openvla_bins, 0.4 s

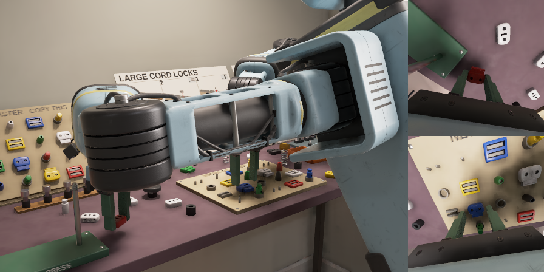R 98 101 1060, 1 97 24, 79 -15 59, 47. L -168 160 851, 0 97 25, 41 -23 88, 37. Base. Camera 397, 0 -97 -24

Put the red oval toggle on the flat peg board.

138 97 131 128 128 128 108 135 91 131 128 128 128 64 128 128 128
